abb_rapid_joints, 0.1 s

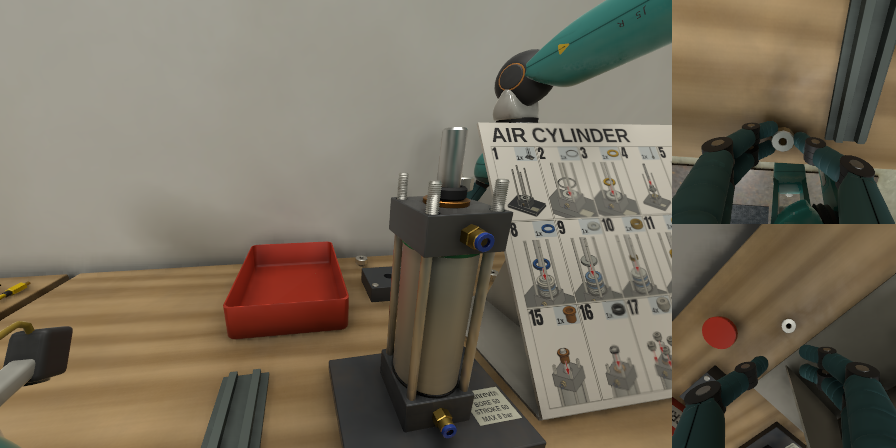R joints 100 59 -108 66 -64 70 -32, 564 -340 94, 0 0 -100, -61 -79 0, 33, tips 0 -26 145, 12 24 146, -12 24 146. L joints 82 54 -88 137 -106 77 12, 263 123 19, 0 1 -100, 0 -100 -1, 16, tips 0 18 145, 12 -15 147, -12 -16 146. Torso joints 488. Base. Head -9 17. Camera 200 -14 241, 94 -14 -30, -15 -99 0
T_ROB_R: MoveAbsJ [100.2,59.2,-108.4,66.1,-64.1,70.5,-32.4], vmax, fine, tool0;
T_ROB_R: g_MoveTo 32.7;
T_ROB_R: Set_thumb [0.0,-25.7,145.4];
T_ROB_R: Set_index [11.5,24.2,146.5];
T_ROB_R: Set_middle [-11.5,24.1,146.4];
T_ROB_L: MoveAbsJ [81.8,53.6,-88.4,136.8,-106.3,77.2,12.1], vmax, fine, tool0;
T_ROB_L: g_MoveTo 16.3;
T_ROB_L: Set_thumb [0.0,18.1,145.1];
T_ROB_L: Set_index [11.5,-14.7,146.9];
T_ROB_L: Set_middle [-11.5,-15.9,146.4];
Set_torso [488.2];
Set_base [0.0,0.0,0.0];
Set_head [-8.7,17.2];

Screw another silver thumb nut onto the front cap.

T_ROB_R: g_MoveTo 32.9;
T_ROB_R: Set_thumb [0.0,-25.8,145.0];
T_ROB_R: Set_index [11.5,24.4,146.3];
T_ROB_R: Set_middle [-11.5,24.5,146.5];
T_ROB_L: MoveAbsJ [82.5,53.9,-87.7,137.2,-105.2,77.5,12.1], vmax, fine, tool0;
T_ROB_L: g_MoveTo 1.7;
T_ROB_L: Set_thumb [0.0,9.8,142.2];
T_ROB_L: Set_index [11.5,-7.8,144.7];
T_ROB_L: Set_middle [-11.5,-10.6,144.9];
Set_base [-0.1,0.0,0.0];
